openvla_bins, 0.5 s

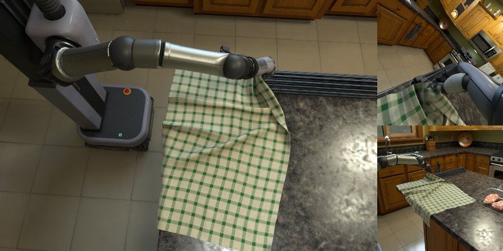R 248 -182 879, 24 17 96, 91 -37 -16, 0, tips 13 33 105, 18 43 106, 3 39 105, -11 38 102. Camera 1767, 0 -33 -95

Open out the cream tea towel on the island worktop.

151 116 104 134 155 136 1 128 128 128 128 128 128 128 128 128 128 128 128
